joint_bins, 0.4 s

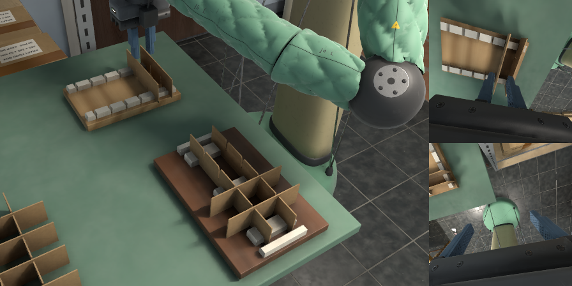R joints 61 42 -80 144 -110 101 -81, 420 -82 239, 0 0 -100, 0 -100 0, 110. L joints 35 44 -57 126 54 -102 -19, 554 157 113, 0 0 -100, -100 -8 0, 24. Torso joints 814. Camera 887 974 696, -39 -60 -70, -87 50 6

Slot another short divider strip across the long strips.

128 128 128 128 128 128 128 255 123 125 121 119 118 137 121 56 128
